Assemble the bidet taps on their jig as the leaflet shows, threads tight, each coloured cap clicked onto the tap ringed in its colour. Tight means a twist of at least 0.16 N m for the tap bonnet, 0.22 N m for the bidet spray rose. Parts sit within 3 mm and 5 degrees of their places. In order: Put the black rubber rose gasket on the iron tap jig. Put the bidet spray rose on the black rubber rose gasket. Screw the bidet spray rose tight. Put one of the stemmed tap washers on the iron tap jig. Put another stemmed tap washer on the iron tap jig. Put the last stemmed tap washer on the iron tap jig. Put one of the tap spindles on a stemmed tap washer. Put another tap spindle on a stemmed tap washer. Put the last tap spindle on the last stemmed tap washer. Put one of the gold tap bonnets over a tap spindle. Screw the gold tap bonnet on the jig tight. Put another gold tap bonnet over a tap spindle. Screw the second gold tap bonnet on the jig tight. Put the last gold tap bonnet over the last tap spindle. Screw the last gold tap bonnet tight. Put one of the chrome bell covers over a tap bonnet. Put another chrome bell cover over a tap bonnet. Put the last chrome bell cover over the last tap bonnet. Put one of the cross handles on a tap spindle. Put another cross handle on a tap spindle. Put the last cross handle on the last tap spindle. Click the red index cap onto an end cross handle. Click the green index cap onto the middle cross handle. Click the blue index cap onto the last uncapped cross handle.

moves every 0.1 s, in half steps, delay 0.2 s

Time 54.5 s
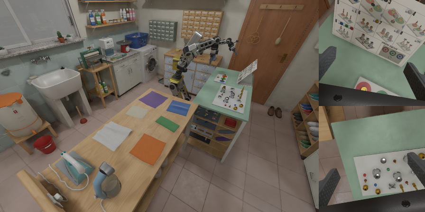C538 R642628608500600500541500591110e579602612 L770646742567572484477500403110e674631790

B504500567
B504500571
L498500502 B504501575
R500498502 L498500502 B504501578
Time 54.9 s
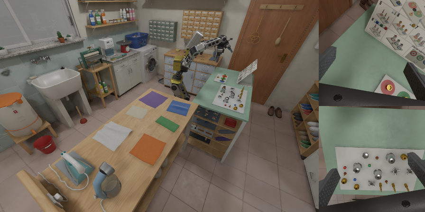C538 R663628622500600500522500597110e600602613 L762646778569572498497500400110e658630807

B504500580
B504500581
B504500581
B504500580
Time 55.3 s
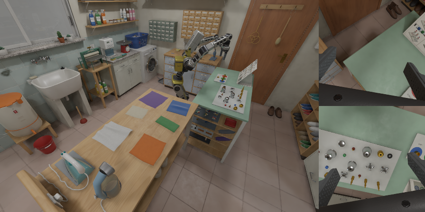C538 R684628644500600500498500600110e626602620 L743646819568572514521500402110e635630822

B505500578
B505501575
B504501572
B503500567
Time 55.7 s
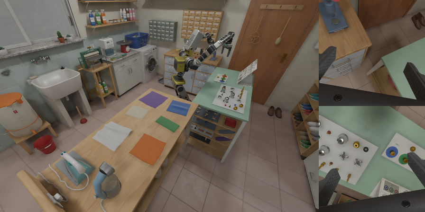C538 R698628667500600500477500597110e643602629 L718646850563572528541500409110e615631830

B503500562
B503500555
L503500499 B503500549
B502500541
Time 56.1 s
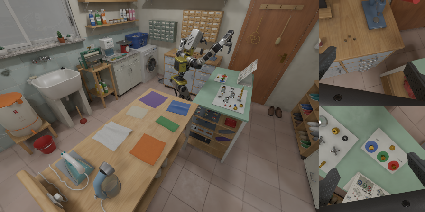C538 R707628694500600500455500590110e664602647 L684646877555572542561500421110e587630834

R500500497 L501500498 B502500534
L501500498 B501500525
B501500517
R500500497 L504500498 B500500508
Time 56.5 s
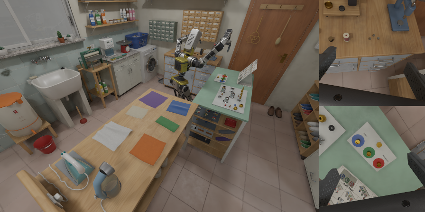C538 R709628709500600500445500584110e671602656 L665646888550572548570500428110e575630834

hold
R501500498
hold
L499500502500502500500
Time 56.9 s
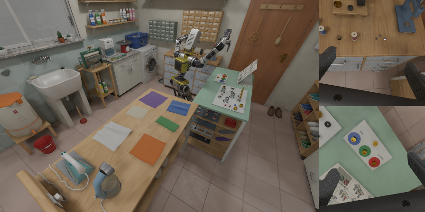C538 R709628711500600500443500582110e672602656 L662646890549572549571500430110e574630833

hold
hold
hold
E496501
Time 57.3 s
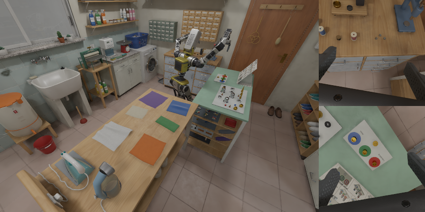C538 R709628711500600500443500582110e672602656 L662646890549572549571500429110e574630833

E478504
E448508
E414513
E385518
E369521
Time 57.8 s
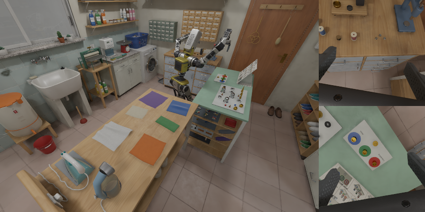C538 R709628711500600500443500582110e672602657 L662646890549572549571500429110e574631833

E366521
E379519
E406515
E442509
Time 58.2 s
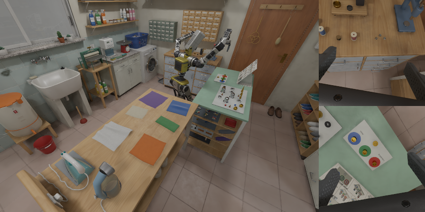C538 R709628711500600500443500582110e672602657 L662646890549572549571500429110e574631833

hold
hold
hold
hold
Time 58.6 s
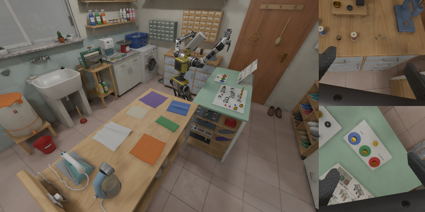C538 R709628711500600500443500582110e672602657 L662646890549572549571500429110e574631833

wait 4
L503502497498498499500
L507502494495496497500
L509504494492494494500
L512506491490492492500
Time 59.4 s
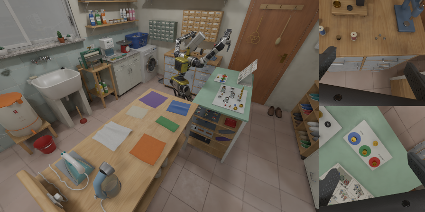C538 R709628711500600500443500582110e672602657 L662647889549572548571498430110e574630833

L515506486487490491500
L518508483485488489500
L522510480483484488500
L524512480480482486500
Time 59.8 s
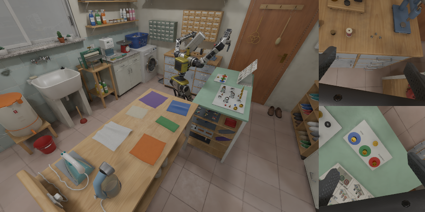C538 R709628711500600500443500582110e672602657 L665647887550573546575490435110e575631833

L525512477478480485500
L529514474475478483500
L532516469471478484500
L533518467469476483500
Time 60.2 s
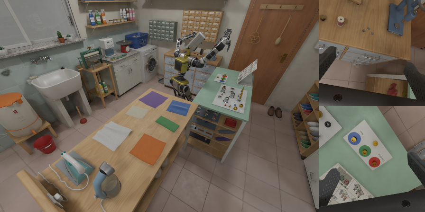C538 R709628711500600500443500582110e672602657 L671650882552575541582470450110e579631833

L534518465467472483500
L535520460465470484500
L535522458461468483500
L536524456459466483500
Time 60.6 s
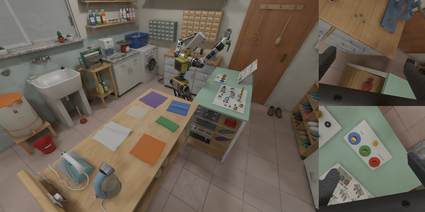C538 R709628711500600500443500582110e672602657 L678654875554577534584451477110e584632832

L538526453457464484500
L539526449455462486500
L538526445451460487500
L538526445450458488500
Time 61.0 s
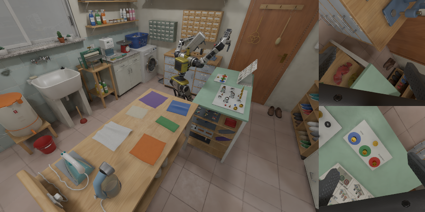C538 R709628711500600500443500582110e672602657 L685659866556579525579440511110e588633832

L537528443450456490500
L536530439449456494500
L535530436445454495500
L534530436446452497500e528520495
